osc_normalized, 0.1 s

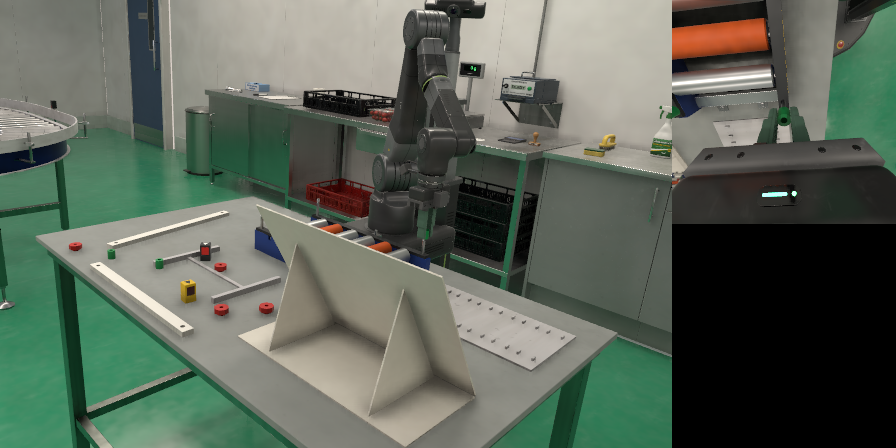R 294 295 121, 0 0 -100, -100 1 0, 17. Base. Camera 1420 1067 569, -69 -66 -31, -71 71 6

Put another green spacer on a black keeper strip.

[-0.001, -0.001, -0.051, 0.000, 0.000, 0.000, 0.88, 0.000, 0.000, 0.000]
